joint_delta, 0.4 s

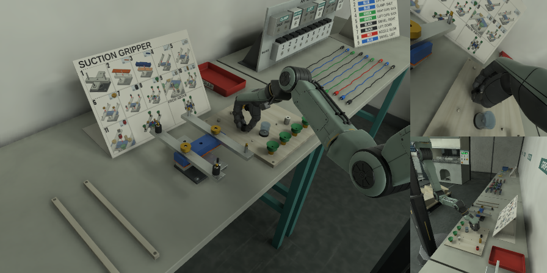R joints 91 17 83 15 -64 -23, 131 -618 24, 1 -4 -100, 34 -94 4, 13, tips 19 39 148, 31 70 150, 8 71 150, -13 49 80. Torso joints 749. Base. Camera 611 143 669, -32 -71 -62, -93 36 6

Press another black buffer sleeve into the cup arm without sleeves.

R495502526493474513487t501512496i499494498m500496498r500500496 B500500500
